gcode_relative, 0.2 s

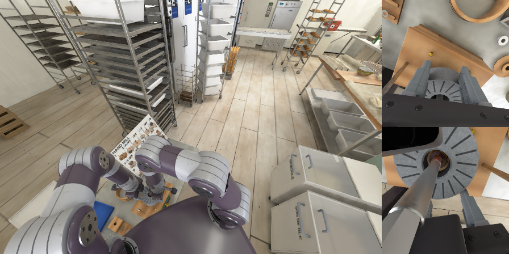R 287 43 161, 1 3 -100, 90 -44 -1, 52. L 341 155 163, -1 -4 -100, 89 -46 1, 51. Base. Camera 17 -29 976, 63 -27 -73, -39 -92 0

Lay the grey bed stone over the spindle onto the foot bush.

T1 G91 G1 X-0.7 Y-0.3 Z-4.9 A0.0 B0.0 C0.0 S50.3
T2 G91 G1 X0.4 Y0.3 Z-5.2 A0.0 B0.0 C0.0 S49.7
